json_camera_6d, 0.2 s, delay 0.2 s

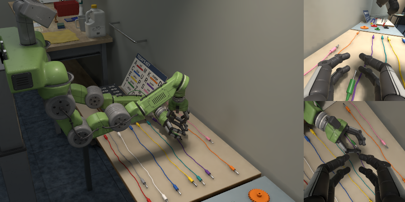R 128 89 1656, 4 68 73, 99 9 -13, 21, tips 18 -18 147, 18 19 147, -18 18 147, -18 -18 147. L 159 166 1760, 68 64 -36, -67 35 -65, 21, tips 18 18 147, 18 -18 147, -18 -18 147, -18 18 146. Base. Camera 1051, 1 -87 -49
{"right": {"position": [0.128, 0.089, 1.656], "rotation": [0.155, -0.726, 0.670, 0.987, 0.087, -0.135], "gripper": 0.021, "thumb": [0.018, -0.018, 0.147], "index": [0.018, 0.019, 0.147], "middle": [-0.018, 0.018, 0.147], "ring": [-0.018, -0.018, 0.147]}, "left": {"position": [0.159, 0.166, 1.760], "rotation": [0.283, -0.686, -0.671, -0.674, 0.355, -0.647], "gripper": 0.021, "thumb": [0.018, 0.018, 0.147], "index": [0.018, -0.018, 0.147], "middle": [-0.018, -0.018, 0.147], "ring": [-0.018, 0.018, 0.146]}, "base": [0.000, 0.000, 0.000]}

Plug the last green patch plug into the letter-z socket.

{"right": {"position": [0.128, 0.090, 1.656], "rotation": [0.155, -0.726, 0.670, 0.987, 0.087, -0.134], "gripper": 0.021, "thumb": [0.018, -0.019, 0.147], "index": [0.018, 0.019, 0.147], "middle": [-0.018, 0.019, 0.147], "ring": [-0.018, -0.018, 0.147]}, "left": {"position": [0.165, 0.186, 1.764], "rotation": [0.286, -0.685, -0.670, -0.675, 0.353, -0.648], "gripper": 0.021, "thumb": [0.018, 0.018, 0.146], "index": [0.018, -0.018, 0.147], "middle": [-0.018, -0.018, 0.147], "ring": [-0.018, 0.018, 0.147]}, "base": [0.000, 0.000, 0.000]}
